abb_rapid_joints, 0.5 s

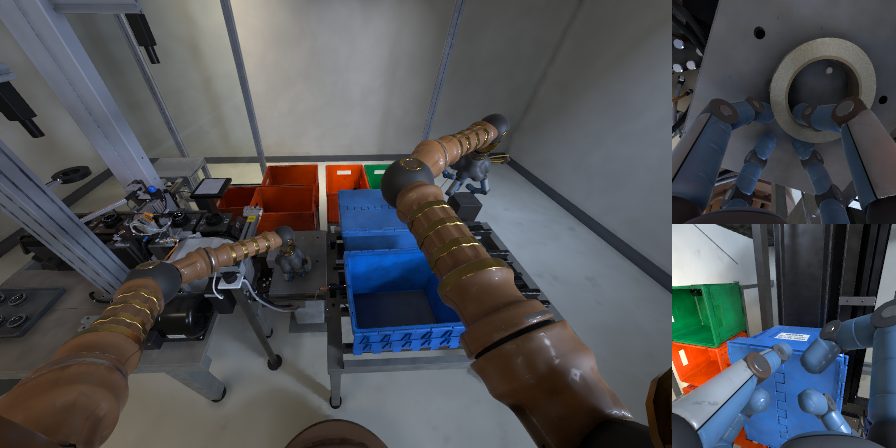R joints -15 92 88 71 102 77 -10, 886 -519 419, 34 -11 -94, -61 73 -30, 15, tips 0 0 179, 34 0 132, 0 34 132, -34 0 132. L joints 32 65 -102 71 -117 65 29, 789 169 25, 14 -1 -99, 94 -32 14, 35, tips 0 27 179, 27 0 179, 0 -27 179, -28 -1 180. Torso joints 330. Camera 123 -3 921, 74 -3 -67, -4 -100 0
T_ROB_R: MoveAbsJ [-14.7,92.2,87.7,71.3,102.0,76.7,-9.6], vmax, fine, tool0;
T_ROB_R: g_MoveTo 14.9;
T_ROB_R: Set_thumb [0.0,-0.1,179.0];
T_ROB_R: Set_index [34.0,0.1,132.3];
T_ROB_R: Set_middle [0.0,34.4,131.9];
T_ROB_R: Set_ring [-34.1,-0.2,132.4];
T_ROB_L: MoveAbsJ [32.1,65.5,-102.3,71.4,-116.5,65.1,28.8], vmax, fine, tool0;
T_ROB_L: g_MoveTo 34.6;
T_ROB_L: Set_thumb [0.0,27.3,179.4];
T_ROB_L: Set_index [27.2,-0.2,179.5];
T_ROB_L: Set_middle [0.0,-26.9,179.3];
T_ROB_L: Set_ring [-27.7,-0.7,179.7];
Set_torso [329.6];

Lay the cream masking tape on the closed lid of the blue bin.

T_ROB_R: MoveAbsJ [-9.4,93.9,86.5,76.0,103.0,76.1,-7.3], vmax, fine, tool0;
T_ROB_R: g_MoveTo 14.7;
T_ROB_R: Set_index [33.9,0.0,132.2];
T_ROB_R: Set_middle [0.0,34.5,131.7];
T_ROB_R: Set_ring [-34.0,-0.3,132.1];
T_ROB_L: g_MoveTo 1.5;
T_ROB_L: Set_thumb [0.0,16.4,173.3];
T_ROB_L: Set_index [12.4,1.4,171.5];
T_ROB_L: Set_middle [0.0,-12.4,171.4];
T_ROB_L: Set_ring [-14.3,1.5,172.9];
